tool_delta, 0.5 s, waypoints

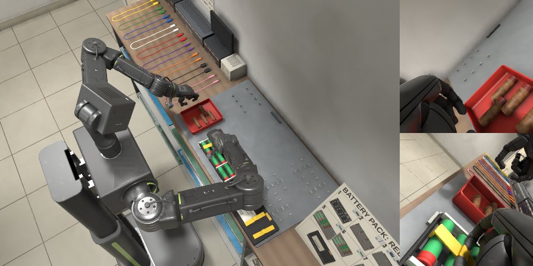R -37 1343 764, -1 99 11, -47 -10 88, 5, tips 18 26 89, 16 50 92, 6 37 53, -9 36 47, -18 35 43. L -135 1269 937, 10 99 4, -92 10 -39, 13, tips 14 -21 90, 14 -57 92, 5 -36 62, -9 -34 55, -18 -32 50. Base. Camera 1370, -6 85 52, 100 7 0

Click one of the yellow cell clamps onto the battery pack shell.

R499501488500500500505t499497500i500502499m500499501r500500500l501499501 L501500500499499500499t500499500i500500500m500500500l500500500 B500500500
